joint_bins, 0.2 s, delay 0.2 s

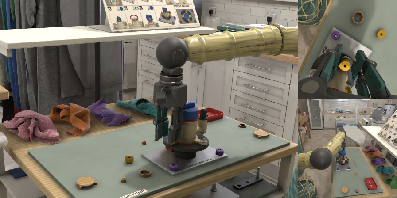R joints 128 46 68 116 -64 -86 -30, 620 -153 107, 0 0 -100, 100 7 0, 32. Torso joints 405. Camera -42 660 533, 64 -71 -30, -73 -68 3

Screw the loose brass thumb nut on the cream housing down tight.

126 129 131 130 127 126 97 35 128
